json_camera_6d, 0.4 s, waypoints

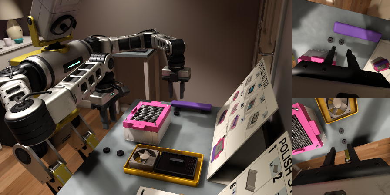R -124 83 843, 6 90 42, -41 41 -82, 38. L 130 -10 1070, 6 90 42, 93 10 -35, 36. Base. Camera 1351, -6 -90 -43
{"right": {"position": [-0.124, 0.083, 0.843], "rotation": [0.912, 0.125, -0.391, -0.407, 0.410, -0.816], "gripper": 0.038}, "left": {"position": [0.130, -0.010, 1.070], "rotation": [0.357, -0.414, 0.838, 0.932, 0.101, -0.347], "gripper": 0.036}, "base": [0.000, 0.000, 0.000]}

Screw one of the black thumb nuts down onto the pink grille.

{"right": {"position": [-0.137, 0.102, 0.851], "rotation": [0.992, -0.005, -0.129, -0.114, 0.430, -0.896], "gripper": 0.041}, "left": {"position": [0.133, 0.012, 1.081], "rotation": [0.357, -0.417, 0.836, 0.932, 0.103, -0.347], "gripper": 0.036}, "base": [0.000, 0.000, 0.000]}
